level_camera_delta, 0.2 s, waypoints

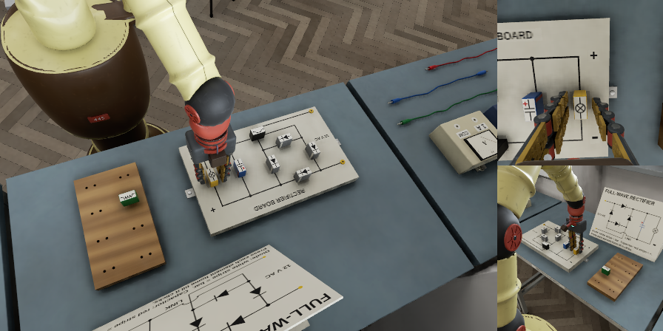R -27 684 328, 0 100 0, -92 0 -39, 38. Camera 743, 8 88 46, 100 -9 0

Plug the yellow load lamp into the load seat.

R500479499501499500500
